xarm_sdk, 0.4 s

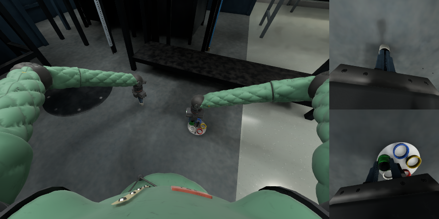R 631 -202 41, 0 1 -100, -12 -99 -1, 30. L 819 191 49, 0 0 -100, -65 -76 0, 3. Base. Head 0 52. Camera 129 0 827, 61 0 -79, 0 -100 0
right.set_servo_cartesian([630.5, -201.9, 41.2, -179.6, 0.2, -6.8])
right.set_gripper_position(233)
left.set_servo_cartesian([818.9, 191.5, 48.8, 179.9, 0.0, -40.2])
left.set_gripper_position(27)
base.move(0.0, 0.0, 0.0)
head.move(-0.1, 52.1)

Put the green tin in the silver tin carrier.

right.set_servo_cartesian([630.6, -201.9, 39.5, -179.6, 0.3, -6.8])
right.set_gripper_position(331)
left.set_servo_cartesian([818.9, 191.5, 48.9, 179.9, 0.0, -40.2])
left.set_gripper_position(52)
head.move(-0.2, 52.1)
